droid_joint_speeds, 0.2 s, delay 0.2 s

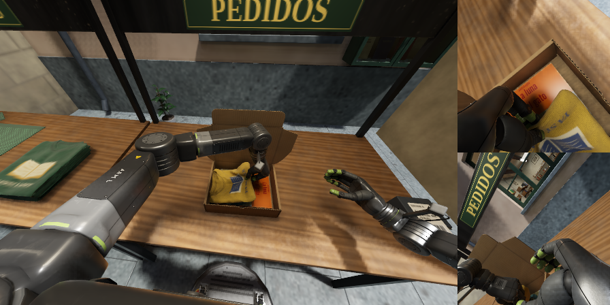R joints 32 86 -75 105 45 43 111, 390 -301 1033, 18 98 0, 98 -18 0, 60, tips 15 9 125, 21 85 126, 4 84 125, -13 85 121, -27 87 109. L joints 76 4 -89 70 79 -78 -22, 454 -39 917, -1 50 -87, -3 87 50, 0, tips 16 -36 125, 22 -51 126, 4 -50 125, -13 -47 122, -27 -49 109. Torso joints 369. Base. Camera 73 6 1463, 69 8 -72, 11 -99 0

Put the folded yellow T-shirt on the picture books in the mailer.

[0.00, 0.00, 0.00, 0.00, 0.00, 0.00, 0.00, 0.37, 0.000, 0.000, 0.000, 0.000, 0.000, 0.000, 0.000, 0.000, 0.000, 0.000, 0.000, 0.000, 0.000, 0.000, 0.000, -0.10, -0.13, 0.03, -0.21, -0.03, 0.15, -0.09, 1.00, 0.000, 0.000, 0.000, 0.000, 0.000, 0.000, 0.000, 0.000, 0.000, 0.000, 0.000, 0.000, 0.000, 0.000, 0.000, 0.000, 0.000, 0.000, 0.00]
